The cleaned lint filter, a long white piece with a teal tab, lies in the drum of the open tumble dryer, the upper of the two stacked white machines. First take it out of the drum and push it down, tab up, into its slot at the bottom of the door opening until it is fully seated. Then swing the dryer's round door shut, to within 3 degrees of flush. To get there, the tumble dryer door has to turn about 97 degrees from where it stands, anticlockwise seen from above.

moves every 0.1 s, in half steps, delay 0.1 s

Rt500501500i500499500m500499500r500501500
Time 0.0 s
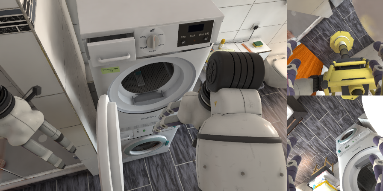C556 R550657316500600500409500541202t529383735i529616735m471616735r471384735e545631213 L418666310500600500591500459202t529617735i529383734m471383734r471617734e315638299

R499502502502494499500t500512500i500488500m500488500r500512500
R496508509504486501500e525512501
R494516516506476500500t500510499i500490499m500490499r500510499e549524502
R495524524509466502500t500506499i500490499m500490499r500510499e562532505
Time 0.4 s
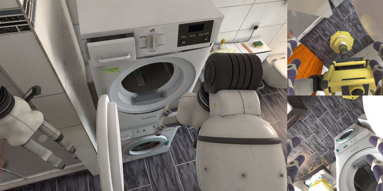C556 R549658318500600502406500534184t529395735i529604735m471604735r471396735e548632213 L417666310500600500591500459202t529617735i529383734m471383734r471617734e315639299

R491528532513454502500t500505500i500489500m500489500r500511500e571540506
R489530534515448502500t500506500i500488500m500488500r500512500e563538500
R488534537517442501500t500508500i500488500m500488500r500512500
R488536537518444499500t500508500i500488500m500488500r500512500
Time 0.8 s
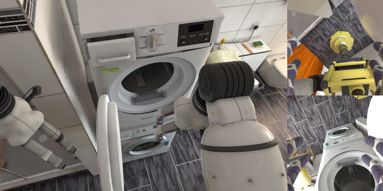C556 R547665325499599511400499497161t529404734i529590735m471590735r471410734e561639214 L418666310500600500591500459202t529617735i529383734m471383734r471617734e315639299

R488536539518446497500t500508500i500488500m500488500r500512500
R488534539520446496500t500508500i500488500m500488500r500512500
R488534539519446494500t500509500i500488500m500488500r500512500
R488534537521444492500t500510500i500488500m500488500r500512500e541528490
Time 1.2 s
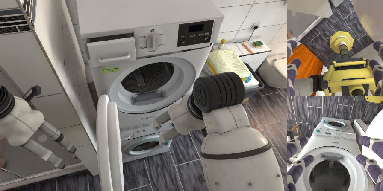C556 R544672334495597523411506455134t529415734i529575734m471575734r471425734e570645214 L418666310500600500591500459202t529617735i529383734m471383734r471617734e315638299

R488536539522446491500t500510500i500495500m500495500r500505500e540528488
R487536539522446489500t500510500i500495500m500495500r500505500
R488536539521448487500t500510500i500496500m500496500r500504500
R488536539523448485500t500511500i500496500m500496500r500504500
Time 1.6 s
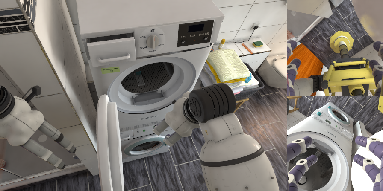C556 R542680343492594534439522424112t529428734i529566734m471566734r471434734e578652213 L418666310500600500591500459202t529617735i529383734m471383734r471617734e315639299

R488536539525448484500t500506500i500489499m500489499r500511499
R488536537522448483500t500504500i500499500m500499500r500501500
R488538539523450481500t500507499i500491499m500491499r500509499
R487538541523450481500t500501501i500504501m500504501r500496501e534536496
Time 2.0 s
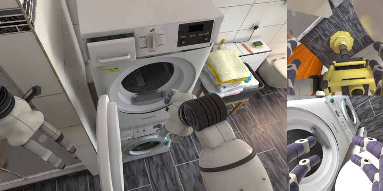C556 R539687352490589545478542412097t529437734i529559734m471559734r471441734e585659214 L418666310500600500591500459202t529617735i529383734m471383734r471617734e315639299

R488536539523452479500t500498501
R488536537524452476500
R488540539526454476500m500502500r500498500
R488540539526454474500
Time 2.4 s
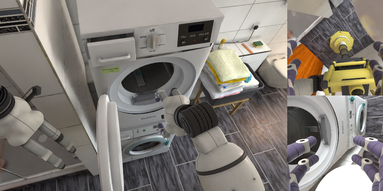C556 R536695361487583555520556420099t529437735i529562735m471562735r471438735e592667215 L418666310500600500591500459202t529617735i529383734m471383734r471617734e315638299

R488540539525454472500e527538500
R487538539527454471500e525536499
R488538539527458471500
R491538540526460469500
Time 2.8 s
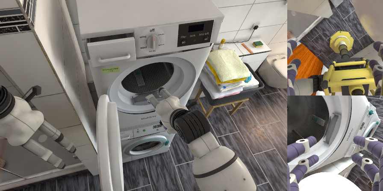C556 R533703370484575564559560445100t529437735i529562735m471563735r471437735e597675216 L418666310500600500591500459202t529617735i529383734m471383734r471617734e315638299

R489538541526460467500
R487540539527460465500
R487540539529462464500
R488538539527464465500
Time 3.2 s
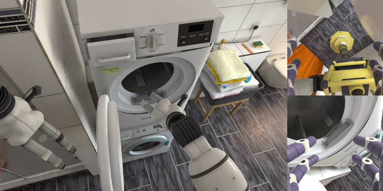C556 R530710380482566573586547479100t529437735i529562735m471563735r471437735e600683218 L418666310500600500591500459202t529617735i529383734m471383734r471617734e315638299

R488540539529464462500e514532506
R488542539528466461500e510524505
R490538536527470463500
R489534532524474468500
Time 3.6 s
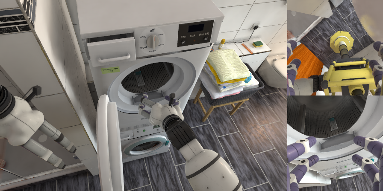C556 R527718389480557580597519511100t529437735i529562735m471563735r471437735e603689221 L418666310500600500591500459202t529617735i529383734m471383734r471617734e315638299

R493526525519482478500
R496518516512488484500
R498510507508492491500
R499506502
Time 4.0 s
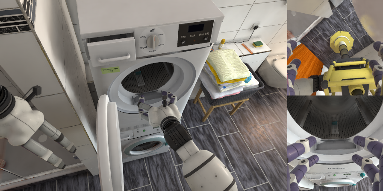C556 R526722394478551583597500526100t529437735i529562735m471563735r471437735e604693223 L418666310500600500591500459202t529617735i529383734m471383734r471617734e315639299

hold
hold
R501500502t500501500i500499500m500499500r500501500
R496502516t500512500i500488500m500488500r500512500
